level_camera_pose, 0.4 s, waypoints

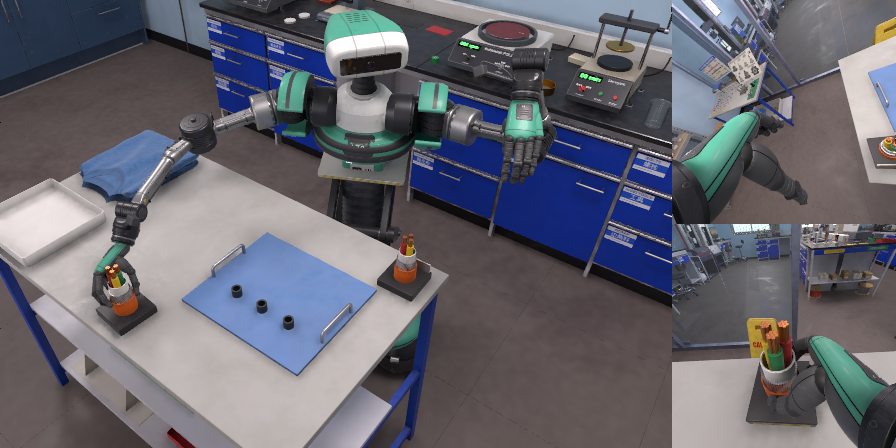R -544 1050 971, 36 78 -52, -82 1 -57, 54, tips 15 12 124, 24 80 125, 6 81 126, -10 43 56, -22 42 51. L 379 687 1036, 0 100 0, 19 0 98, 96, tips 15 12 123, 21 -106 124, 4 -106 125, -13 -107 122, -28 -104 102. Base. Camera 1932, 0 64 77, 100 0 0
R364762493536578448418501443054t500500500i500500500m500500500r500500500l500500500 L595672509500600500519500598096t500500500i500500500m500500500r500500500l500500500 B500500500

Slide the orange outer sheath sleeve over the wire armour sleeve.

R364761493536578449418501443057t500499500i500502500m500502500
